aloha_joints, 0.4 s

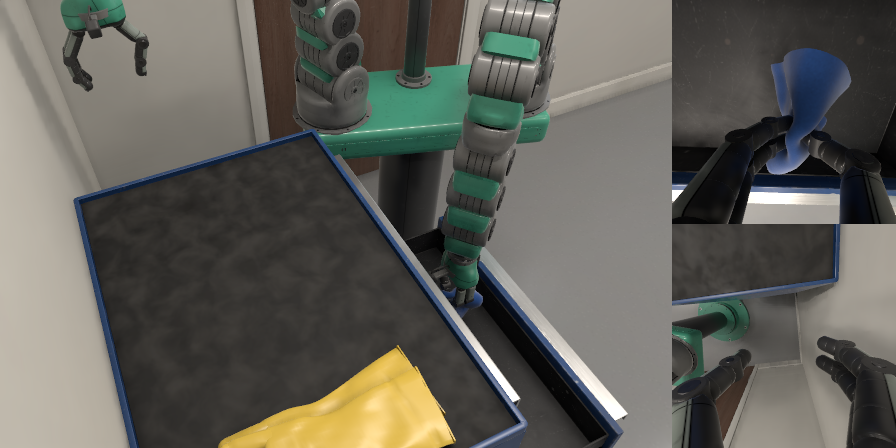R joints 56 3 2 19 -4 31 19, 288 -607 1142, 0 0 -100, 24 -97 0, 72, tips 0 -45 145, 12 44 146, -12 44 147. L joints -28 16 1 30 -6 4 50, 467 -6 642, 0 0 -100, -95 -30 0, 4, tips 0 24 144, 12 4 144, -12 2 145. Camera 1219 -329 1689, -69 7 -72, 12 99 -2
[-0.490, 0.287, 0.018, 0.522, -0.100, 0.065, 0.869, 0.03, 0.000, 0.024, 0.144, 0.012, 0.004, 0.144, -0.012, 0.002, 0.145, 0.979, 0.055, 0.031, 0.339, -0.065, 0.541, 0.338, 0.57, 0.000, -0.045, 0.145, 0.012, 0.044, 0.146, -0.012, 0.044, 0.147]

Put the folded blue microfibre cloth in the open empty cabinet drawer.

[-0.477, 0.293, 0.016, 0.519, -0.104, 0.062, 0.864, 0.00, 0.000, -0.001, 0.133, 0.012, 0.020, 0.133, -0.012, 0.021, 0.133, 0.979, 0.055, 0.031, 0.339, -0.065, 0.542, 0.338, 0.57, 0.000, -0.045, 0.146, 0.012, 0.044, 0.146, -0.012, 0.044, 0.147]
